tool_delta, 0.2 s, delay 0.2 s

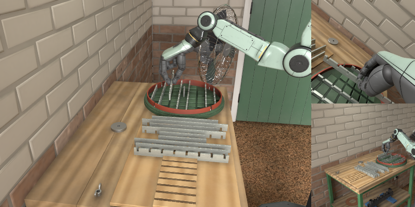R 63 419 1061, -3 100 0, -99 -3 11, 0, tips 20 48 147, 31 66 149, 8 66 149, -14 51 67. Base. Camera 514, 0 44 90, 100 1 0

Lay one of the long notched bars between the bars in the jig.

R476500527500499504500t502517493i498491496m499492495r500500500 B500500500
